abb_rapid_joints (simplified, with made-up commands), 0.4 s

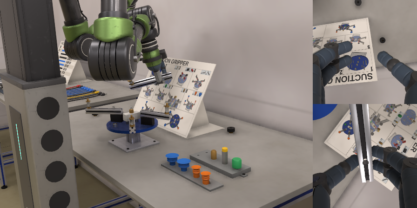R joints -46 -26 136 -12 -104 -7, 325 -22 247, 57 43 -70, 36 63 69, 14, tips 0 -15 144, 12 16 147, -12 16 147. L joints 11 4 131 -38 -111 -138, 425 350 349, 0 0 -100, 26 97 0, 36, tips 0 27 145, 12 -26 147, -12 -26 147. Torso joints 833. Base. Camera -432 -1128 490, 53 81 -25, 83 -56 -5
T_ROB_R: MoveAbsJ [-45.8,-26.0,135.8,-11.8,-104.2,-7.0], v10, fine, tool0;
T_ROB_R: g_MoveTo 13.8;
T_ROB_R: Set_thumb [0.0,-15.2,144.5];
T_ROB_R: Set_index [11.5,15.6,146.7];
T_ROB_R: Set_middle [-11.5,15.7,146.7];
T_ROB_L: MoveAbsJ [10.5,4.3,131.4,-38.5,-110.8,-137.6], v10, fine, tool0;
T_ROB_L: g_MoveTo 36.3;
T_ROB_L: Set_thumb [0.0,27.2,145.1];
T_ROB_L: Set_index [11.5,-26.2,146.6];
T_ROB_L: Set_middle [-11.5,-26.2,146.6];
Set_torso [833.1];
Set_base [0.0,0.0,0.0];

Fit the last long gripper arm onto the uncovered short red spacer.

T_ROB_R: MoveAbsJ [-42.1,-23.0,132.4,16.4,-104.5,20.5], v300, fine, tool0;
T_ROB_R: g_MoveTo 0.2;
T_ROB_R: Set_thumb [0.0,6.0,133.8];
T_ROB_R: Set_index [11.5,-2.7,138.8];
T_ROB_R: Set_middle [-11.5,-2.7,138.9];
T_ROB_L: g_MoveTo 36.4;
T_ROB_L: Set_thumb [0.0,27.3,145.1];
T_ROB_L: Set_index [11.5,-26.3,146.6];
T_ROB_L: Set_middle [-11.5,-26.3,146.5];
Set_base [0.1,-0.1,0.0];
